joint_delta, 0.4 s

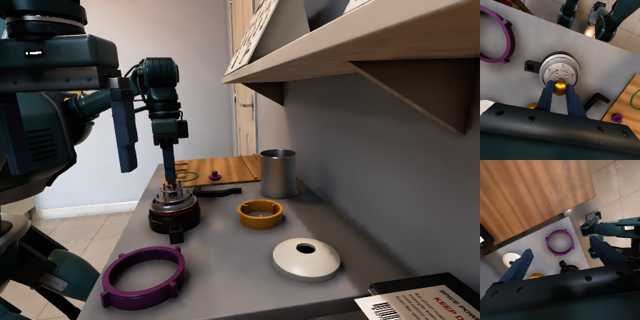R joints 152 78 -120 109 -67 115 136, 331 -394 219, 0 0 -100, -98 21 0, 110. L joints 111 -5 -96 78 -67 87 86, 399 -113 117, 0 0 -100, -7 100 0, 25. Torso joints 267. Base. Camera 466 -706 286, 14 96 -25, 99 -16 -4

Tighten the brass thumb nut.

R499500500499500500499500 L460499543496449536004475
